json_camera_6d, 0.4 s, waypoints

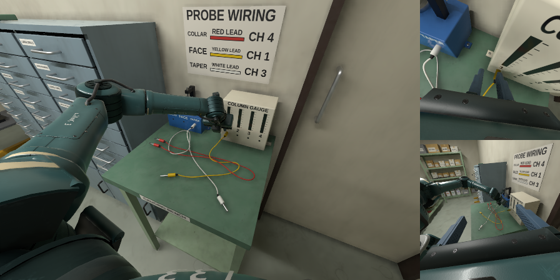R 344 -5 232, -79 -27 55, 59 -61 54, 110. L 47 -54 715, 16 23 96, 97 15 -20, 27. Base. Head 30 38. Camera 1312, 0 -79 -62
{"right": {"position": [0.344, -0.005, 0.232], "rotation": [-0.186, -0.747, -0.638, 0.586, -0.606, 0.538], "gripper": 0.110}, "left": {"position": [0.047, -0.054, 0.715], "rotation": [0.187, -0.963, 0.194, 0.969, 0.149, -0.196], "gripper": 0.027}, "base": [0.000, 0.000, 0.000], "head": [0.531, 0.664]}

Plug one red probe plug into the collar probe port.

{"right": {"position": [0.344, -0.006, 0.232], "rotation": [-0.186, -0.747, -0.638, 0.586, -0.606, 0.538], "gripper": 0.110}, "left": {"position": [-0.039, -0.072, 0.707], "rotation": [-0.169, -0.968, 0.188, 0.976, -0.137, 0.171], "gripper": 0.027}, "base": [0.000, 0.000, 0.000], "head": [0.530, 0.664]}
